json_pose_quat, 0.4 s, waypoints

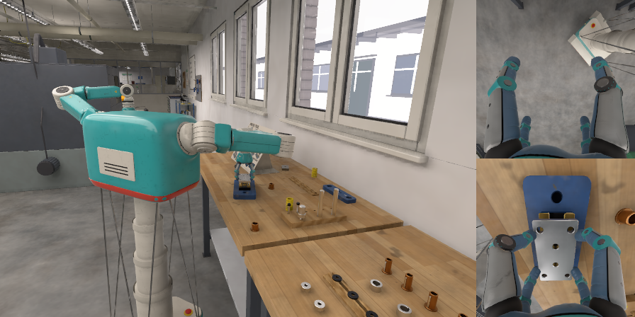R 421 -244 81, -1 0 -100, -29 -96 1, 78, tips 0 -46 123, 45 0 123, 0 46 123, -45 0 123. L 290 401 278, 0 0 -100, 0 -100 0, 126, tips 0 73 123, 73 0 123, 0 -73 123, -73 0 123. Base. Camera -753 -842 529, 85 46 -26, 48 -88 1
{"right": {"position": [0.421, -0.244, 0.081], "rotation": [0.002, 0.989, -0.145, -0.006], "gripper": 0.078, "thumb": [0.000, -0.046, 0.123], "index": [0.045, 0.000, 0.123], "middle": [0.000, 0.046, 0.123], "ring": [-0.045, 0.000, 0.123]}, "left": {"position": [0.290, 0.401, 0.278], "rotation": [0.000, -1.000, 0.000, 0.000], "gripper": 0.126, "thumb": [0.000, 0.073, 0.123], "index": [0.073, 0.000, 0.123], "middle": [0.000, -0.073, 0.123], "ring": [-0.073, 0.000, 0.123]}, "base": [0.000, 0.000, 0.000]}

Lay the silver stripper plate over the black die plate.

{"right": {"position": [0.423, -0.243, 0.079], "rotation": [0.002, 0.989, -0.149, -0.004], "gripper": 0.063, "thumb": [0.000, -0.010, 0.111], "index": [-0.006, 0.003, 0.098], "middle": [-0.002, -0.007, 0.097], "ring": [0.007, 0.002, 0.096]}, "left": {"position": [0.291, 0.402, 0.278], "rotation": [0.000, -1.000, 0.000, 0.001]}}
